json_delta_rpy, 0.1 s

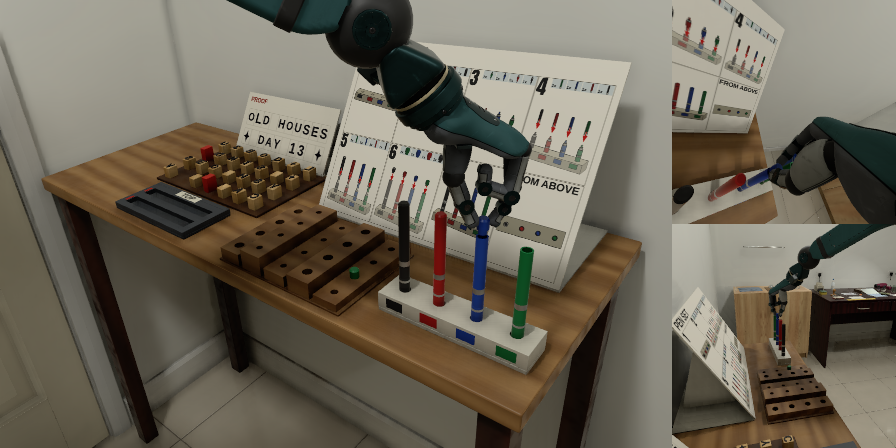R 692 -294 964, 0 0 -100, 90 -44 0, 0, tips 16 37 124, 16 60 125, 7 45 62. Camera 322 -692 1257, 39 78 -48, 88 -48 -7

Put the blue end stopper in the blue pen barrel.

{}
